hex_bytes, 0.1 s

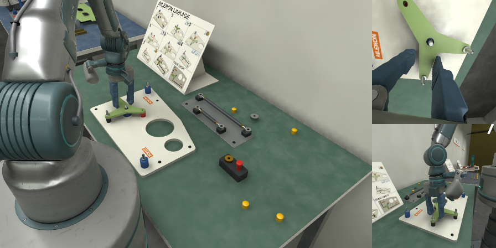R -265 648 911, -10 99 -6, -85 -12 -51, 41. Base. Camera 684, 0 64 77, 100 1 0

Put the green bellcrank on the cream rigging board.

7F780F7468008008008CA800800800
